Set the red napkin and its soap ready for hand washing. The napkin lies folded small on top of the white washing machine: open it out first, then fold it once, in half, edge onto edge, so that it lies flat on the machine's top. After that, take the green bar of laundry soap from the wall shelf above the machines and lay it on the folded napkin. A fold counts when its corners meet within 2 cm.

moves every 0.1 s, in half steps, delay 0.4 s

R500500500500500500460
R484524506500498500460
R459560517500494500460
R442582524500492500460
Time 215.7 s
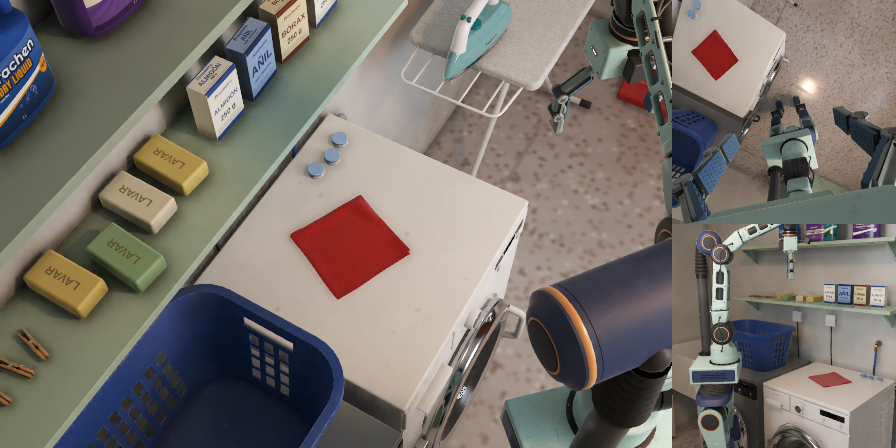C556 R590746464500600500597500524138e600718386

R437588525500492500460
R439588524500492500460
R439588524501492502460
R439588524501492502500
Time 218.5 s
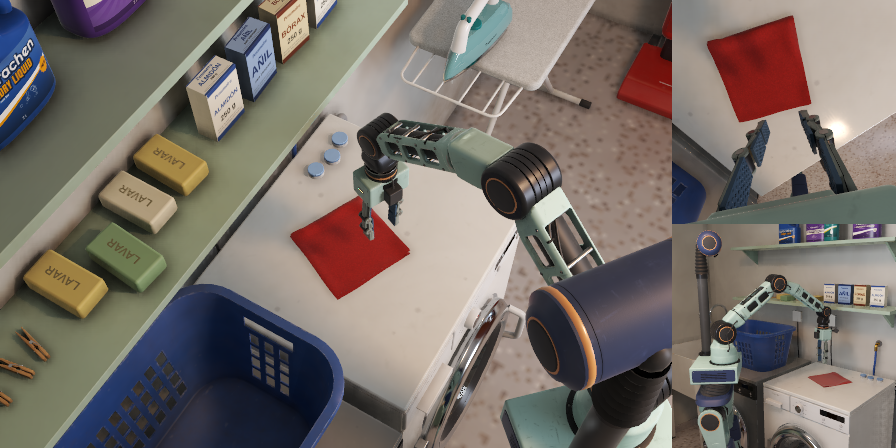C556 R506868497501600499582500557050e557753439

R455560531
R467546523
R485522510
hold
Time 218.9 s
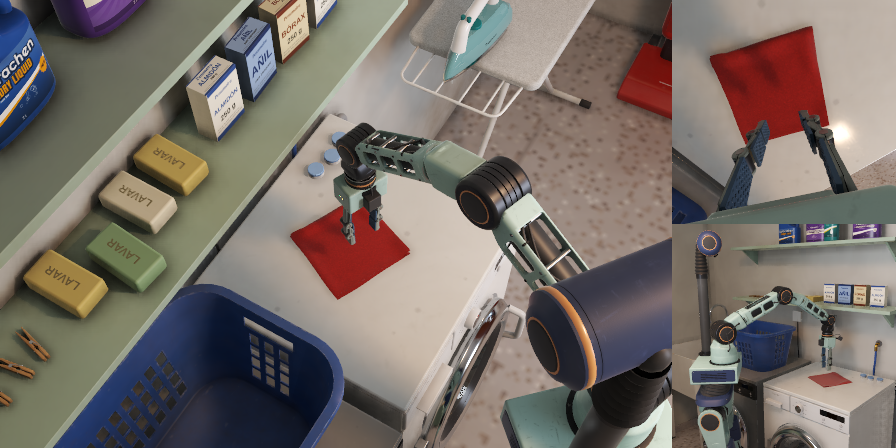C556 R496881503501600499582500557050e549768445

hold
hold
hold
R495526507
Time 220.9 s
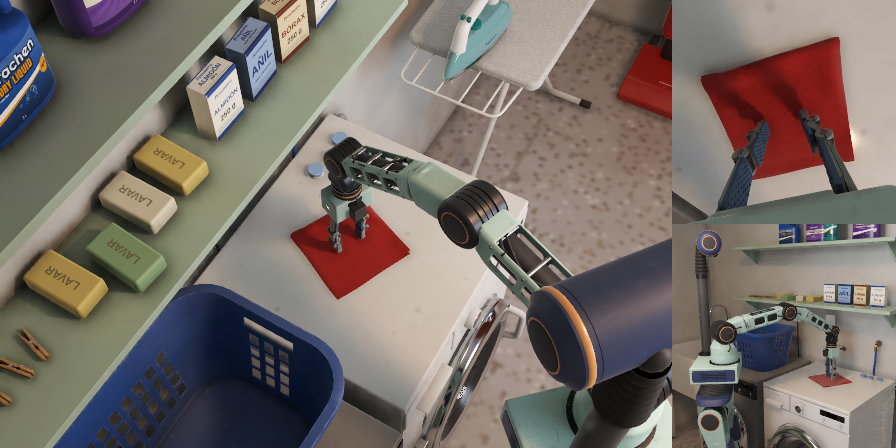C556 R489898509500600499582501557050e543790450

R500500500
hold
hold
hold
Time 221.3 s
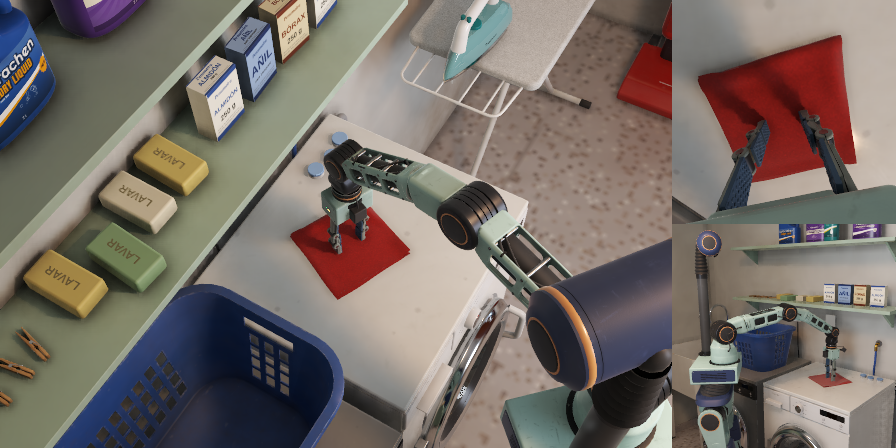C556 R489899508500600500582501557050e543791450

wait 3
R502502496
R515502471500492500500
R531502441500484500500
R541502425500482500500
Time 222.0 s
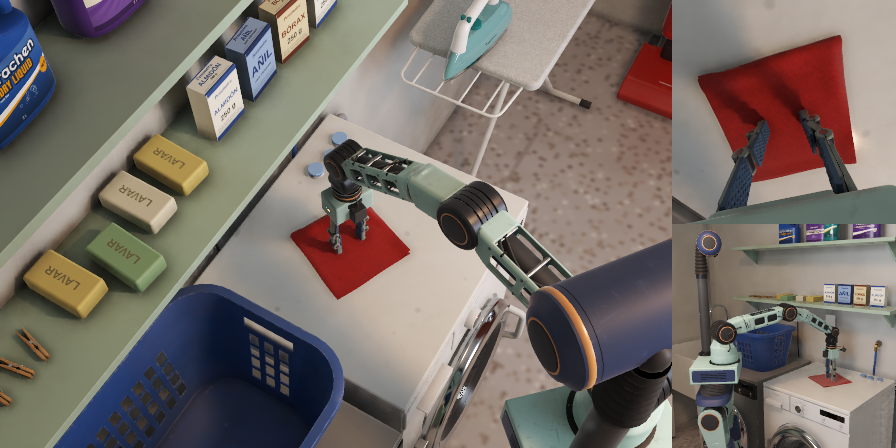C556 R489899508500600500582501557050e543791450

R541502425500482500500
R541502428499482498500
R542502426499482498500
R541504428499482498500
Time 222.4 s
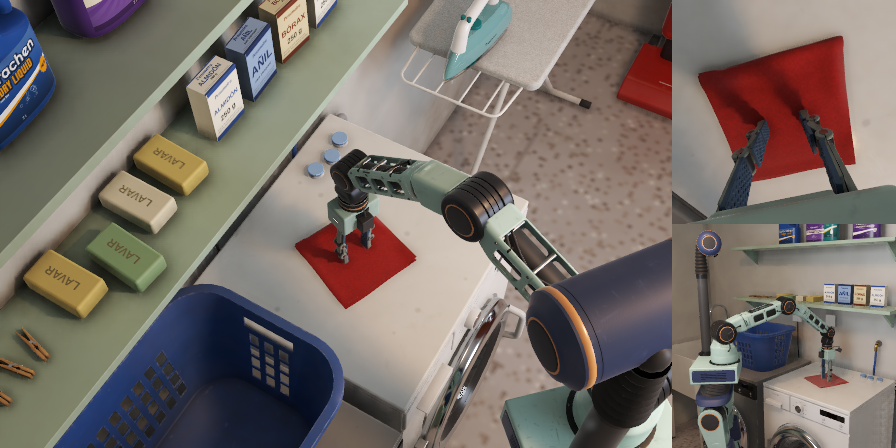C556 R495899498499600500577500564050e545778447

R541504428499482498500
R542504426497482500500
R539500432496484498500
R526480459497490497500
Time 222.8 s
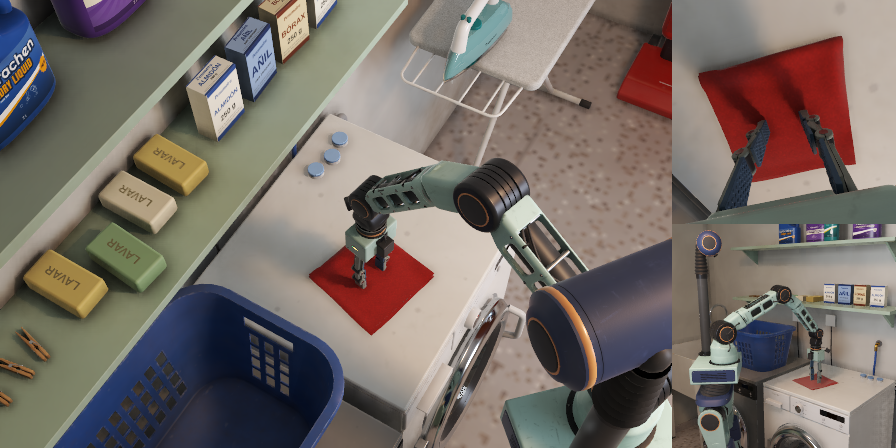C556 R503899483499600501567500574050e549764442

R508460488499496498500
R500466500
hold
hold
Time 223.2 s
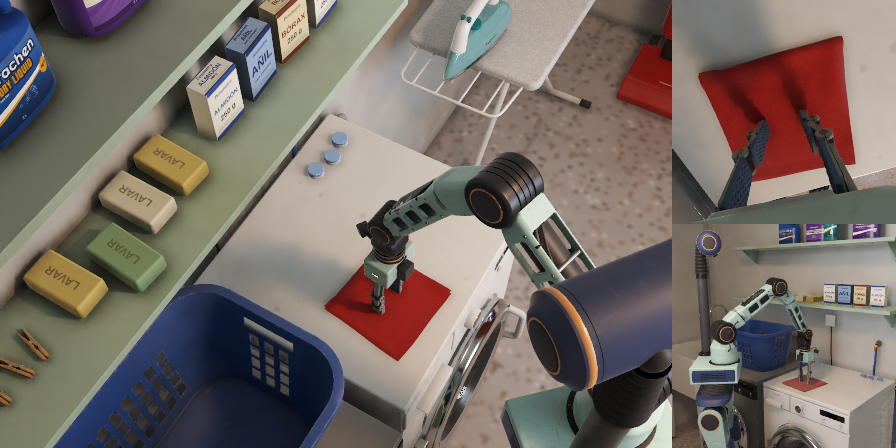C556 R511897470499600500558500581050e552756437

hold
R507500496500484500477
R511500491500468500500
R514500488500464500500
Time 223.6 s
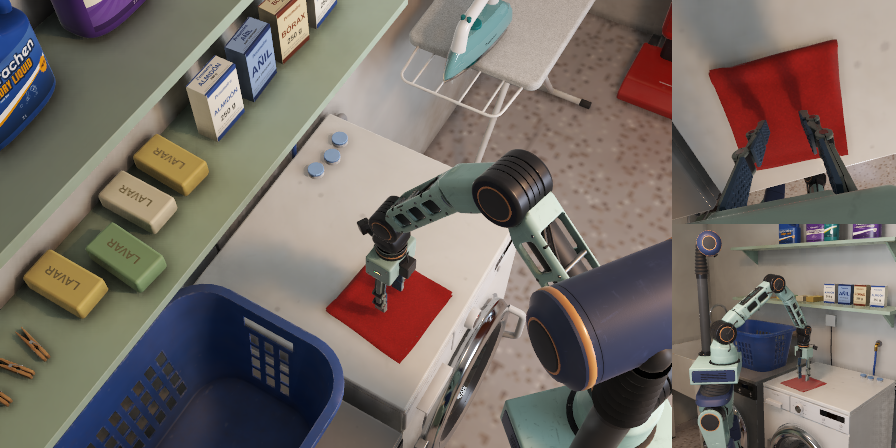C556 R511893470500600500558500581050e553753436

R514500488500462500500
R514502488500462500500
R511502488500462500500
R514502488500462500500
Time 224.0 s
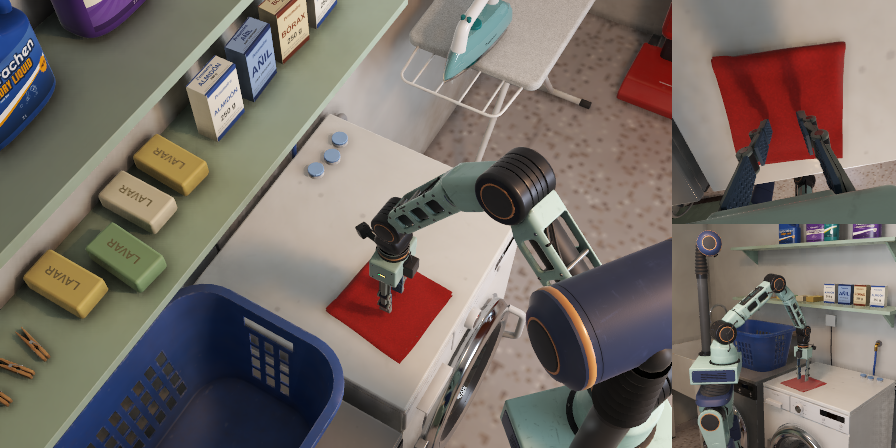C556 R512893468500600500545500589037e555753437

R514500488500462500500
R514500488500462500500
R511500488500462500500
R512502490500464500500
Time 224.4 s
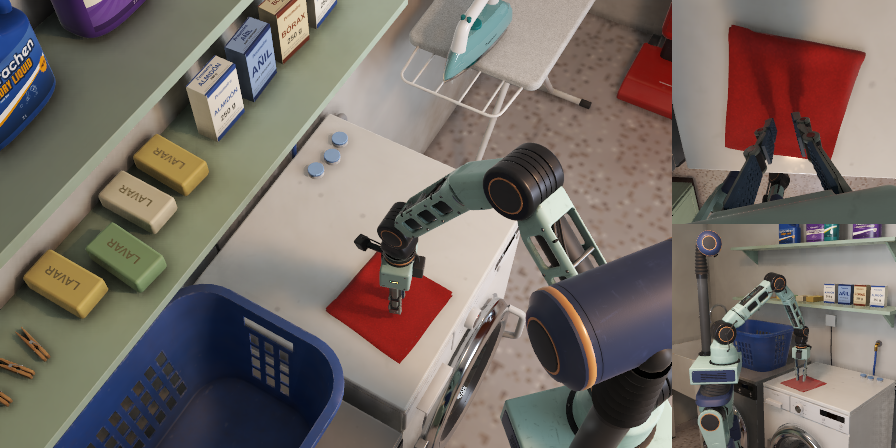C556 R515894466500600500518500598027e557751438

R514502488500464500500
R514500488500462500500
R514500488500462500500
R514502488500462500500
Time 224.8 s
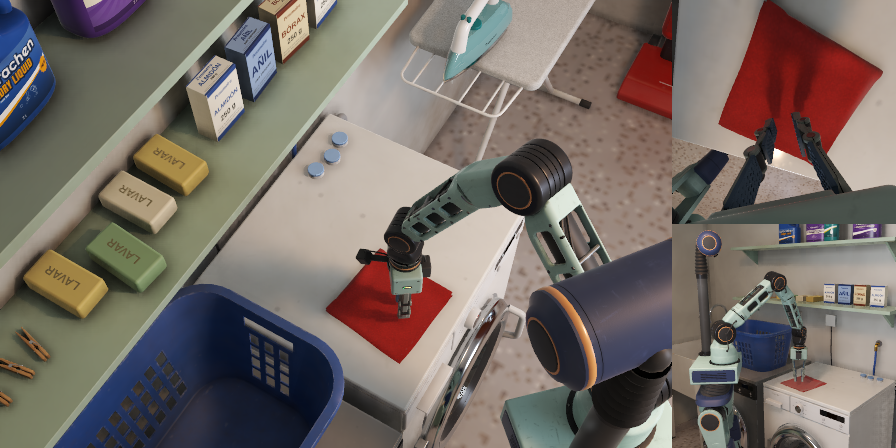C556 R518894463500600500489500599027e560750439

R512502487500462500500
R512500487500462500500
R514500488500464500500
R512502490500464500500
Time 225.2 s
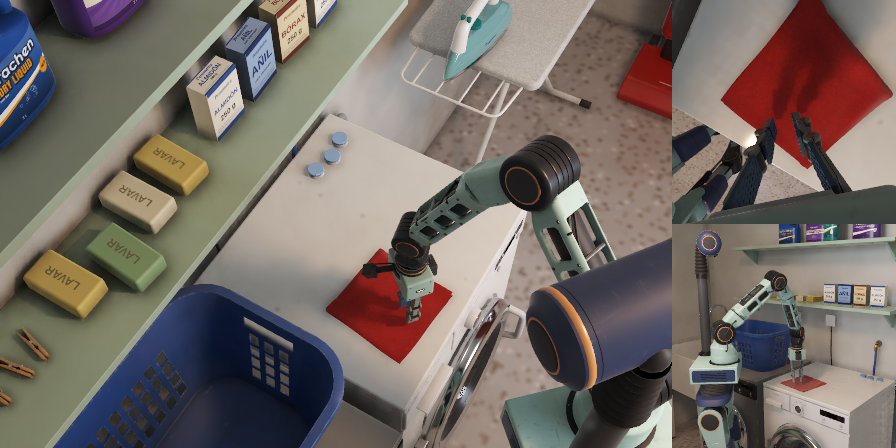C556 R521894460500600500462500593027e563749440

R512502490502462499500
R514502488502462499500
R512500490500466500500
R508500493500480500500
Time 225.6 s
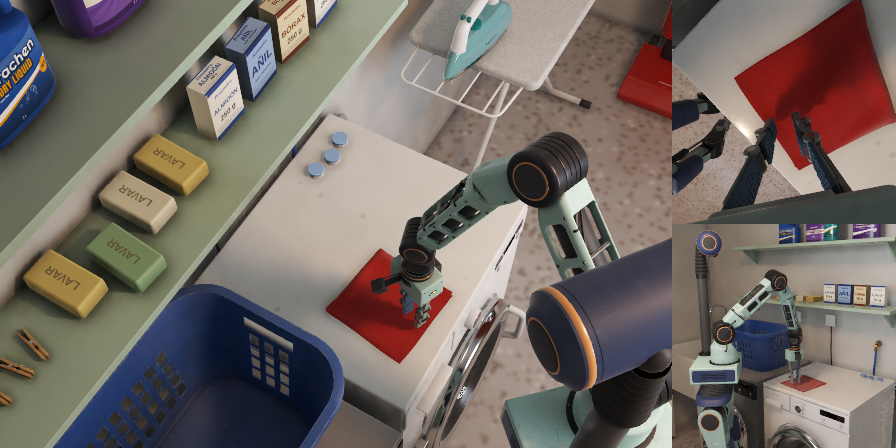C556 R524894457500600500435500576027e567748441

R503500497500492500500
hold
hold
hold
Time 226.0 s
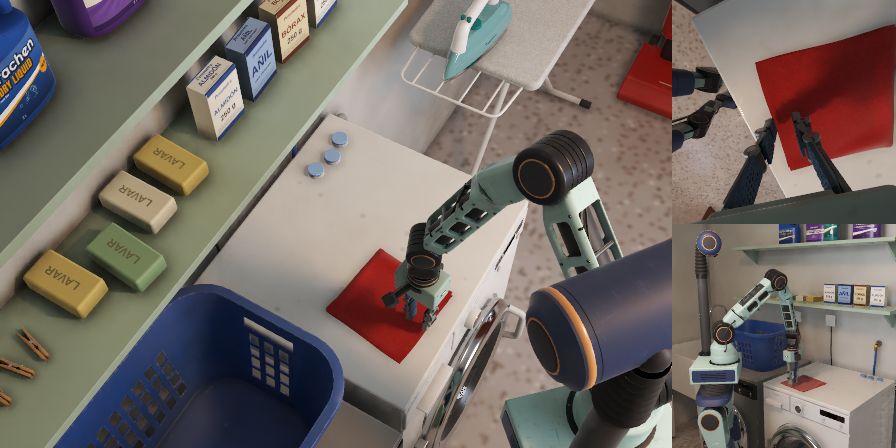C556 R526894455500600500419500559027e568748441

R497504500
R496508498500502500500
R495508497
R496508495500502500500
R496508495
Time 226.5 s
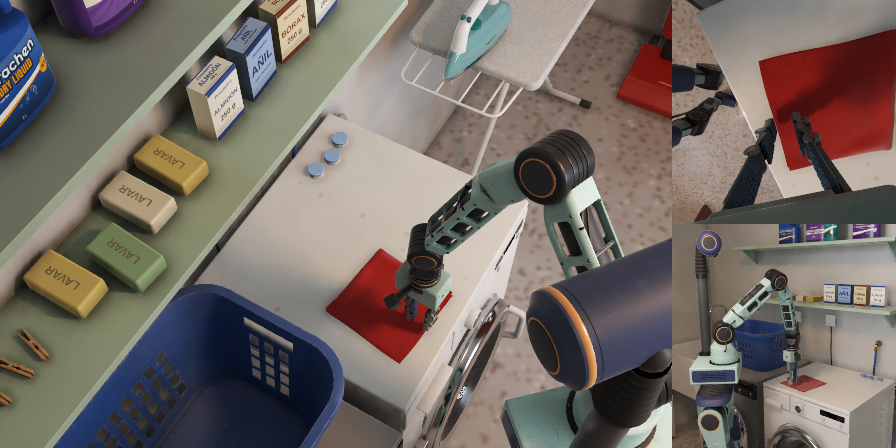C556 R526894455500600500419500558027e568748442

R497508497500502500500
R497508497
R496508495501502502500
R496508498
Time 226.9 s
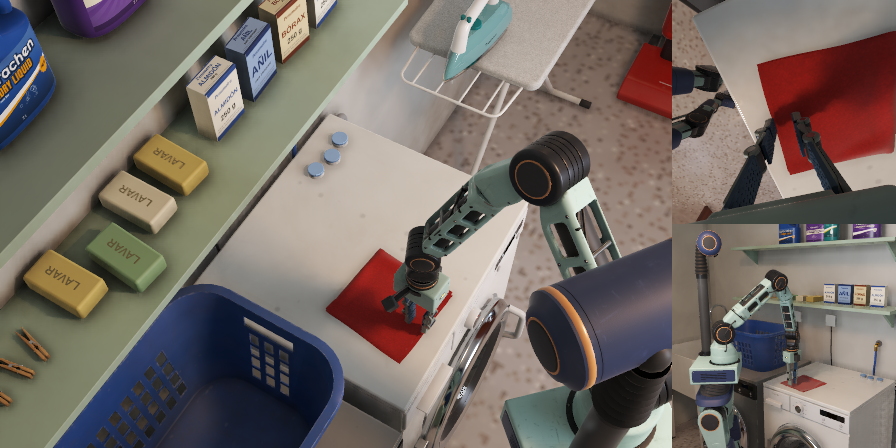C556 R525896454500600500419500559027e567749442

R499508498
R500508500
R500508500
R500508500
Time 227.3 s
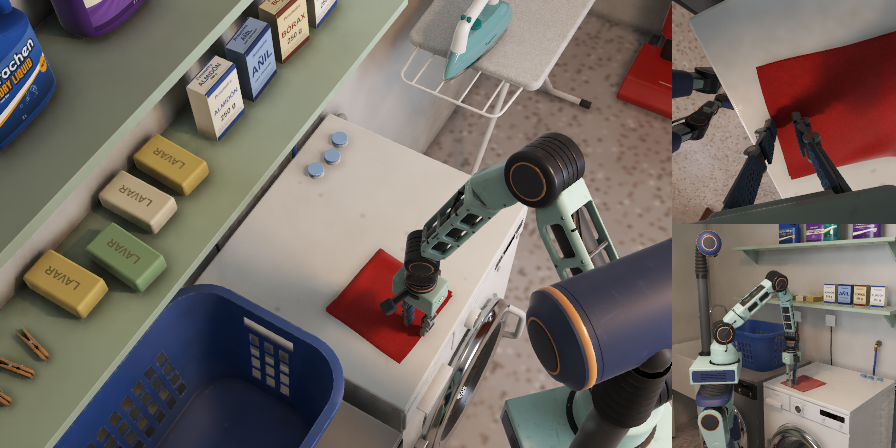C556 R525898453500600500420499560027e565750441

R500500500
hold
hold
hold
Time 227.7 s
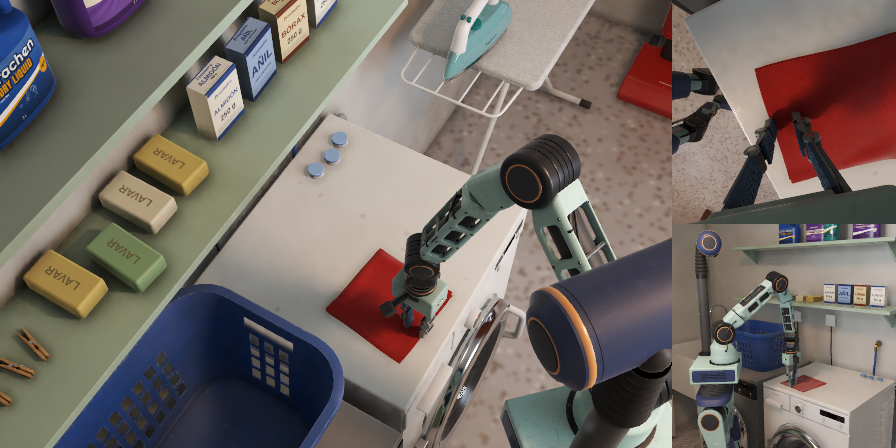C556 R524899453499600501420499560027e564751442

hold
hold
R500502500499500498490
R500502500499500498490
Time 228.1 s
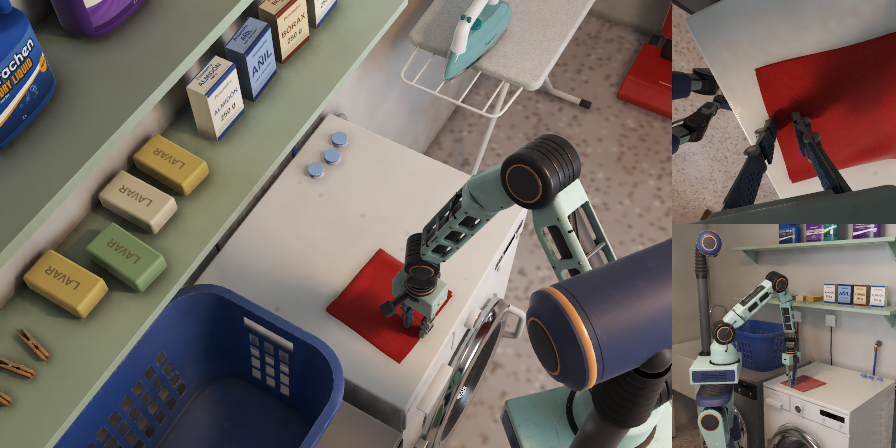C556 R524899453499600501420499560027e564750441

R500502500500500500490
R500502500500500500491
R500502500500500500492
R498498501500500500495
R492480507
R485462513
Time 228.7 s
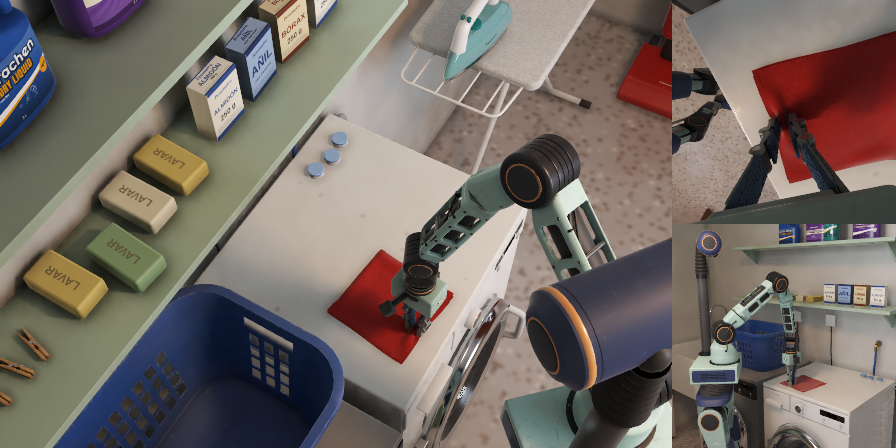C556 R524899453500600500420499560016e564751442

R482454516
R481458514
R487474509
hold
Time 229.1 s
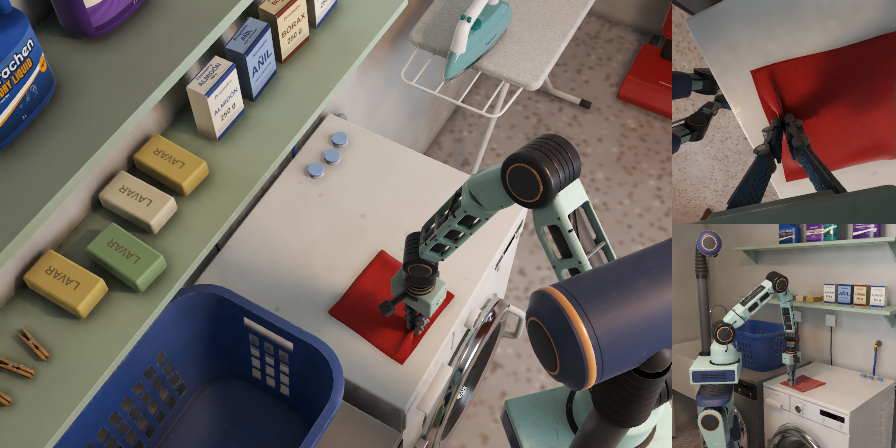C556 R524898454500600500420500560007e565750442

R500500500
hold
hold
hold
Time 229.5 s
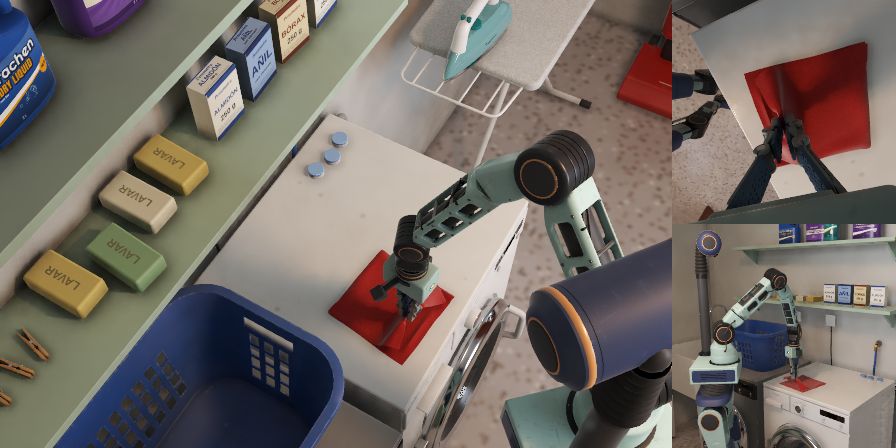C556 R520889457500600500420500560007e569747441

hold
R481480514501500504500
R458458531504500507500
R445444543507500508500
R439442545507500508500
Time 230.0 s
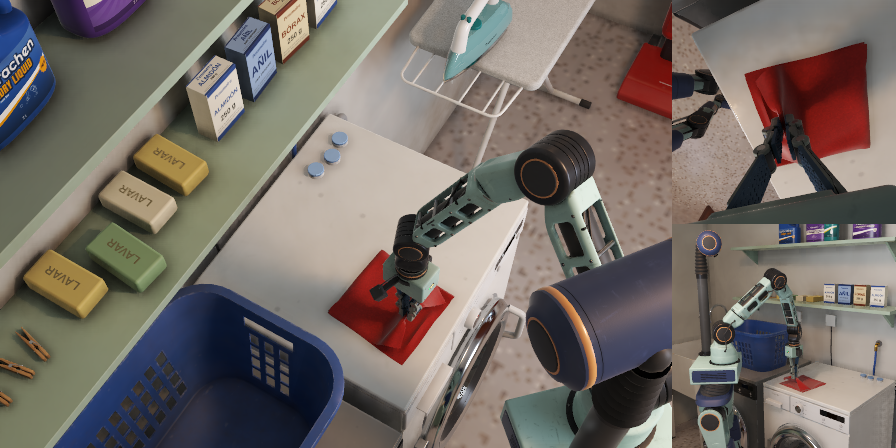C556 R520889457500600500420500560007e569747441

R434442546507500508500
R431446552508500509500
R427454553509500511500
R424466556509500511500
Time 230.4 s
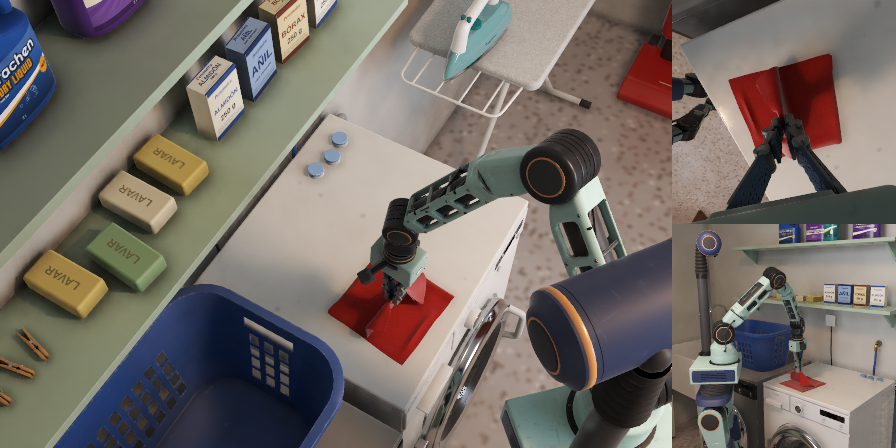C556 R509879465494600504420493560007e570745440

R424484558509500511500
R422504560510500512500
R425526557510500512500
R427544553509500511500
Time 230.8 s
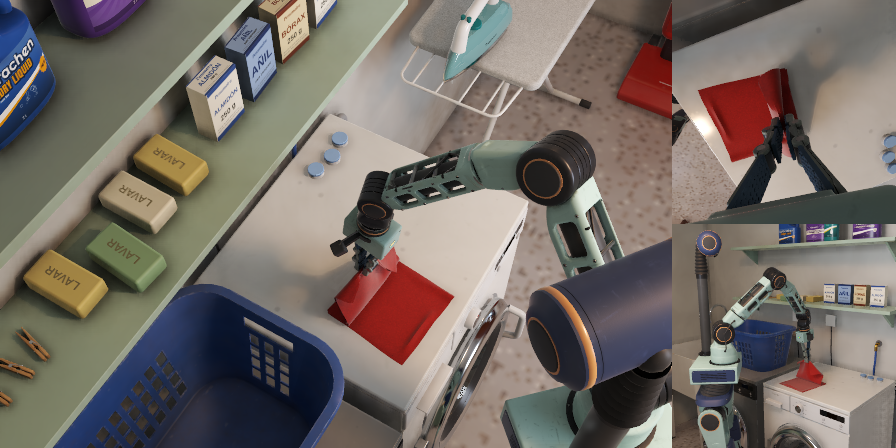C556 R493869476488599510421484559007e567748441

R433556551509500511500
R434564549509500511500
R439566545509500511500
R443568544508500509500
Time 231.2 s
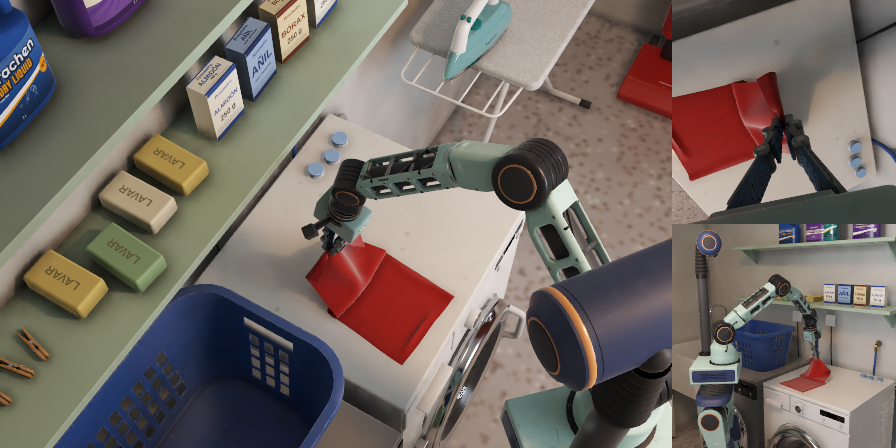C556 R477873489481597516422475558007e559759445

R449564539508500509500
R455560534507500508500
R463550527507500508500
R470542523505500506510
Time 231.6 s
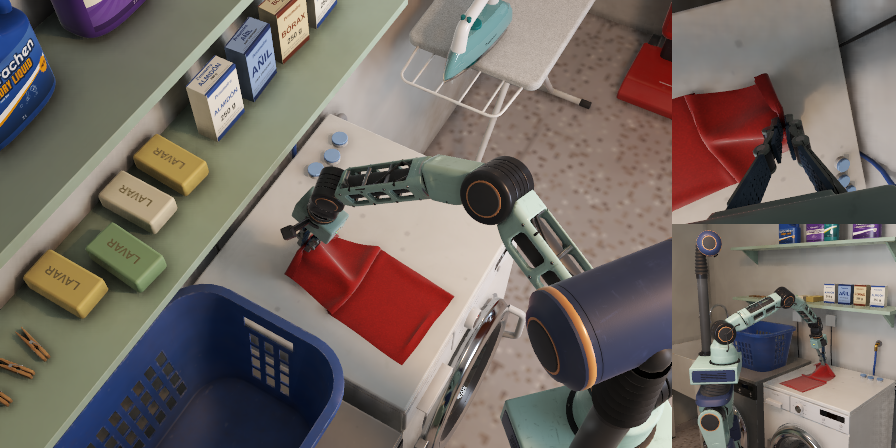C556 R464887499475594521424467556007e549776449

R483522514
R494502505
R500494500501500502500
hold
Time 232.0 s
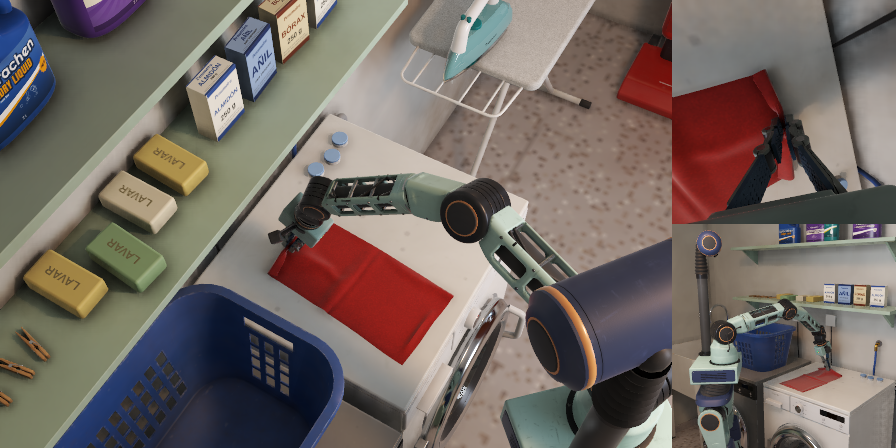C556 R456897504471593524425463555007e544787450

hold
hold
hold
hold
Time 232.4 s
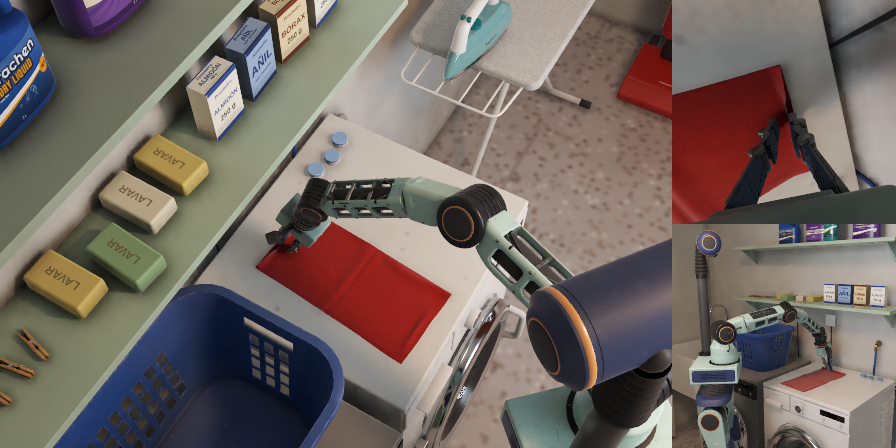C556 R455898505470592525426461555017e543791450

R490500506
R481500514
R476502518
R478494517
R484466512
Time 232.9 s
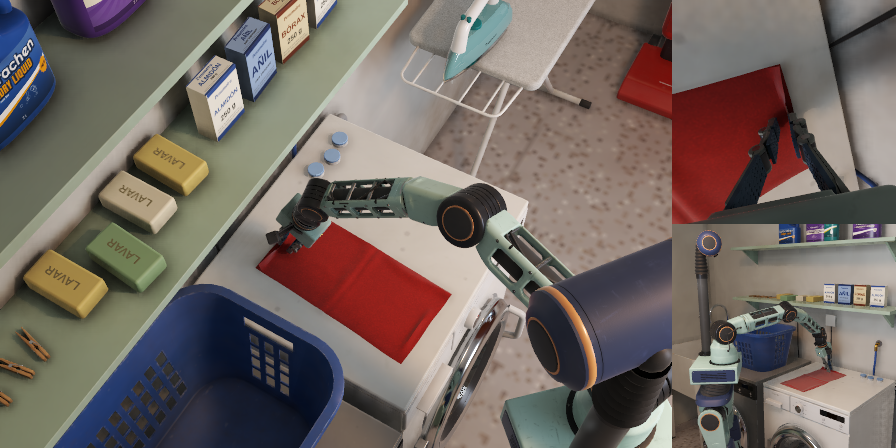C556 R454898506470592525426461555017e543792450

R494440502498502501511
R515448481494514500500
R537478460487526498500
R546496449485532497500
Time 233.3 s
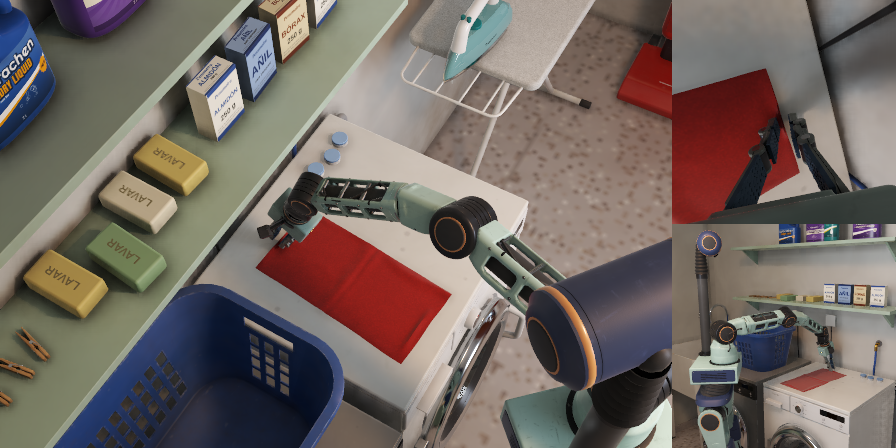C556 R450897509470592525426461555017e540799449

R549496447483532496500
R549494447483532496500
R548496448482532497500
R548498448482532497500
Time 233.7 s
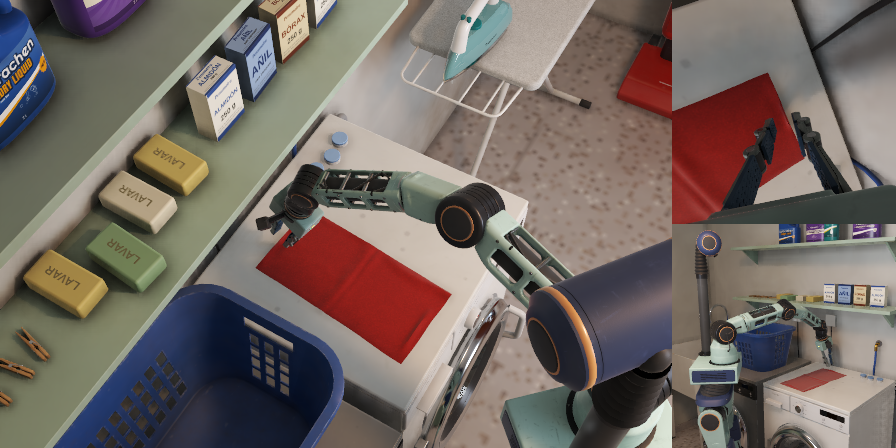C556 R455888502474594522436466569028e543784448

R546498447483532496500
R546498447483532496500
R546502447483532496500
R546504447486532496500
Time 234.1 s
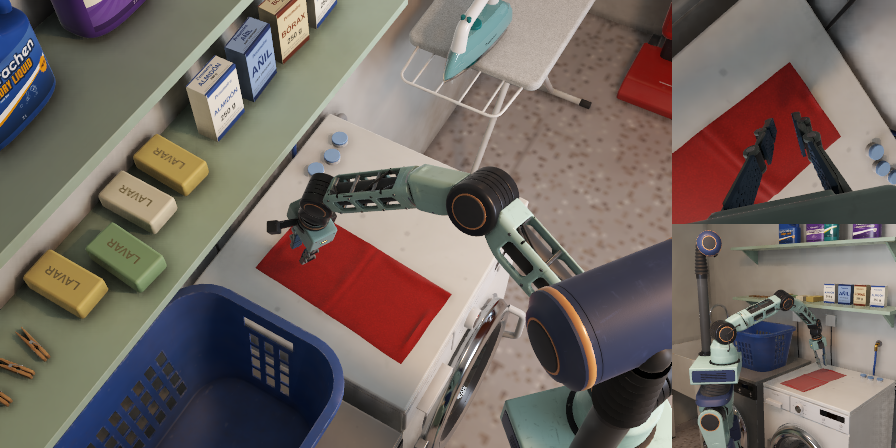C556 R465887493479596517452475584028e546775446

R548504445490534495500
R551506443492536494500
R549508444493536495500
R549510444493534495500
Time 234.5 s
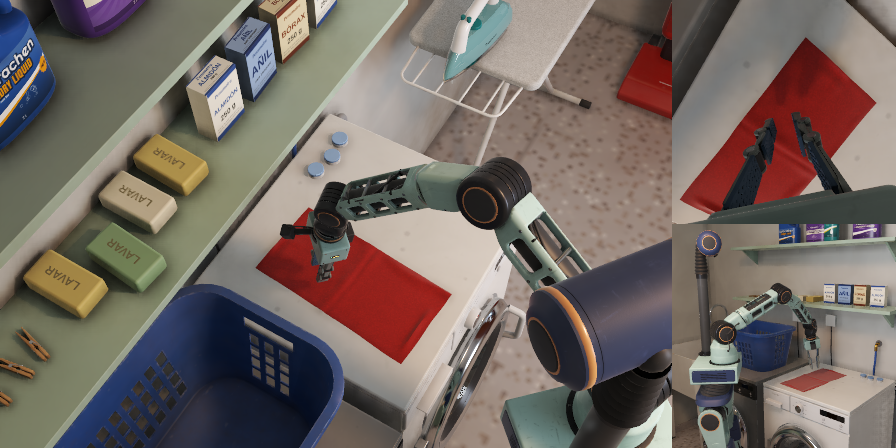C556 R476888480485598510476487596028e549764442

R549510444493534495500
R549510444493534495500
R549510444493536495500
R549510444493536495500
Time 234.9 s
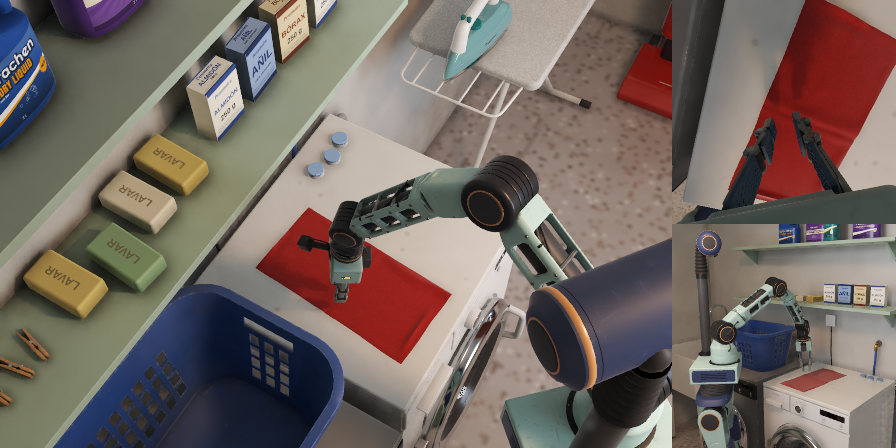C556 R486889469490599509499491600028e549758437

R549510444493534495500
R551510445493534495500
R552512444493536495500
R548510445493534495500
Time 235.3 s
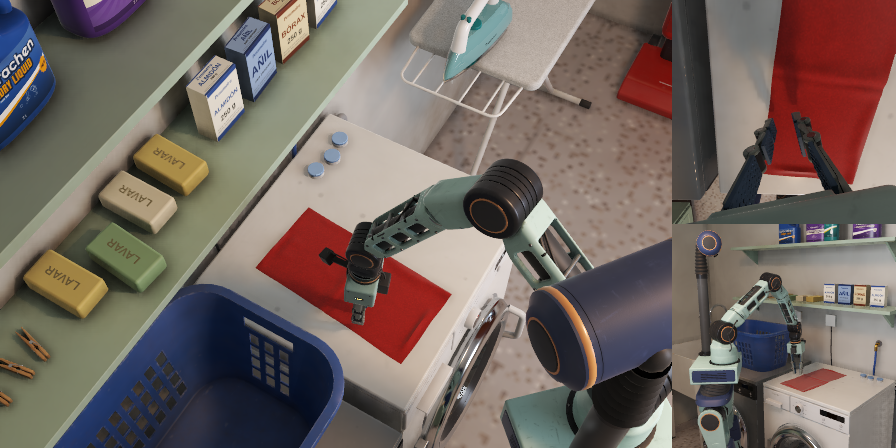C556 R498891456495600506529496596028e549750429

R545510448493532495500
R528506468495520497500
R509502489
hold
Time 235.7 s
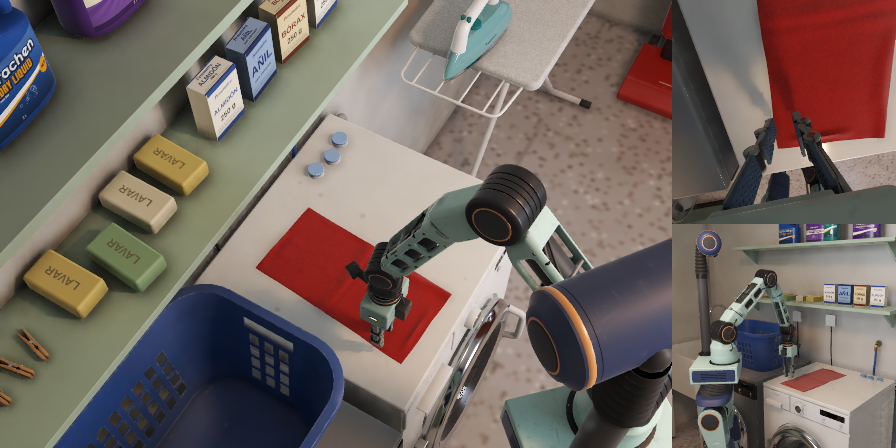C556 R508893445498600503550498587028e549747424

hold
hold
R501504502
R504508502
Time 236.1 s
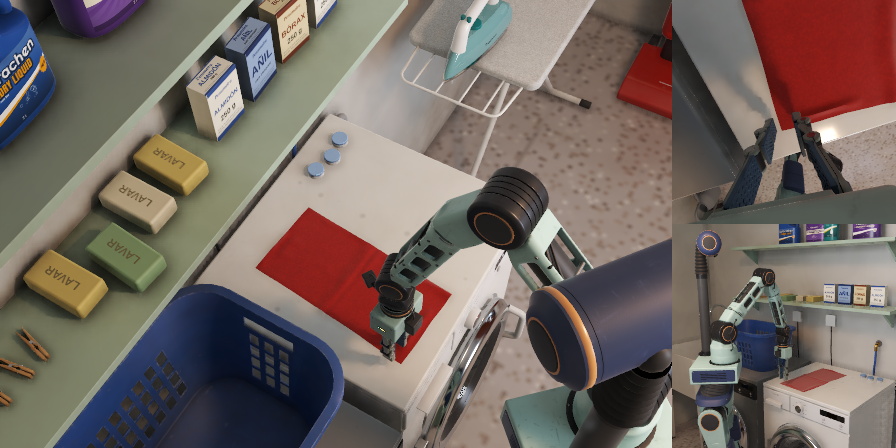C556 R513894439500600500560500580028e549745422

R505510503
R506510500
R506510500502500499500
R504508502
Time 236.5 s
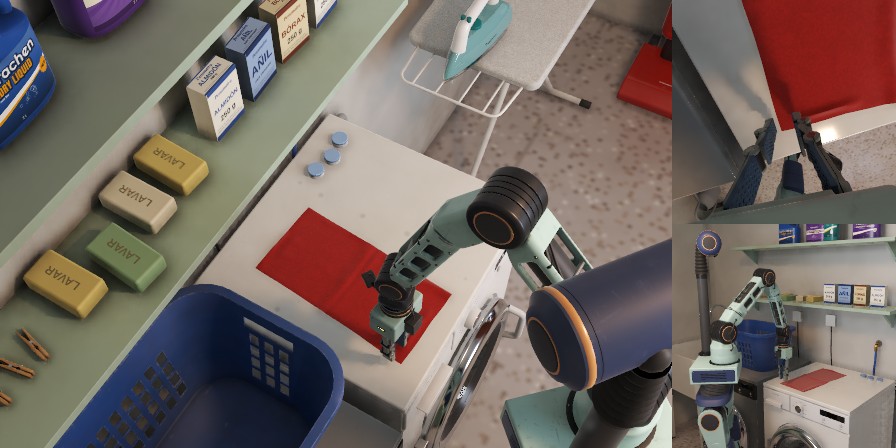C556 R513895440500600500560500580028e549746422

R504508502
R504510502
R504510502
R501510502
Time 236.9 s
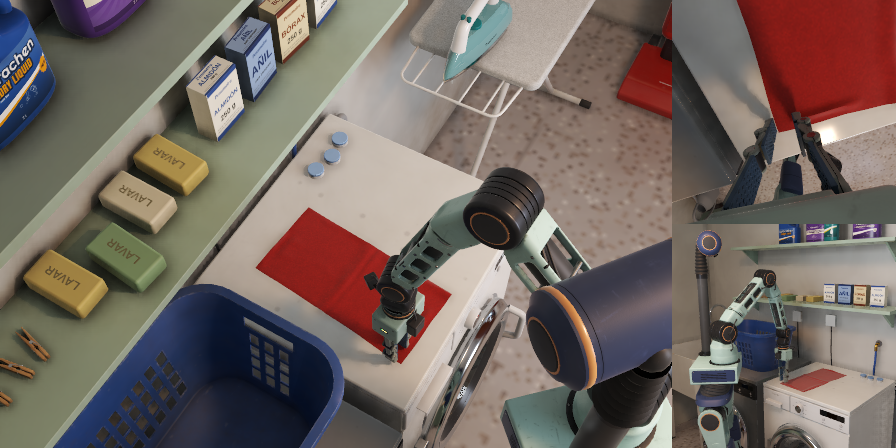C556 R514897440501600500560499580028e548747423

R500508500
R500508500
R500500500
hold
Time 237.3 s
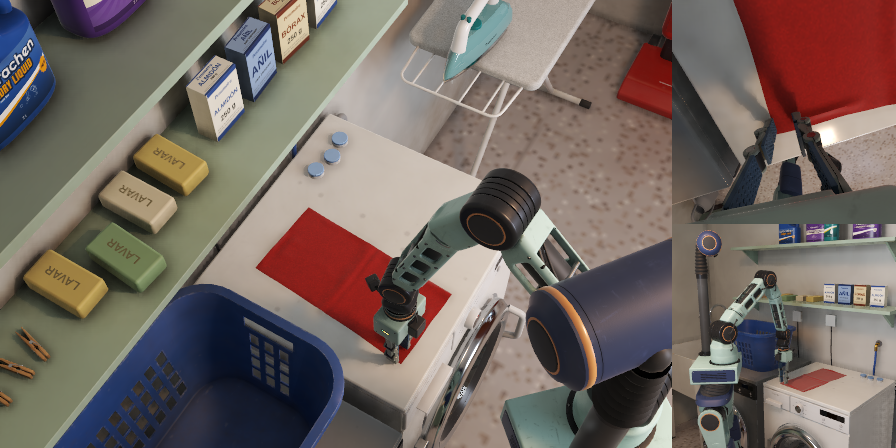C556 R515899440501600501560499580028e547748423

hold
hold
hold
hold
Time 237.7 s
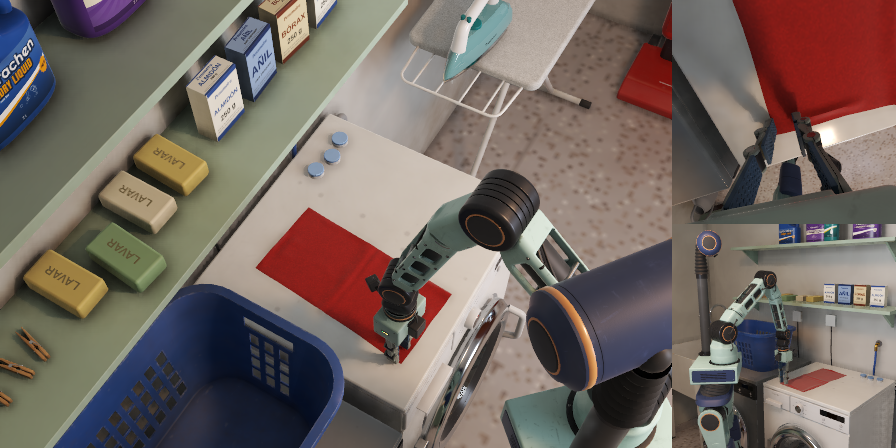C556 R515899440501600501560499580028e547748423

R500502500500500500490
R500502500500500500490
R500502500500500500490
R500502500500500500491
R500502500500500500491
R500498500500500500495
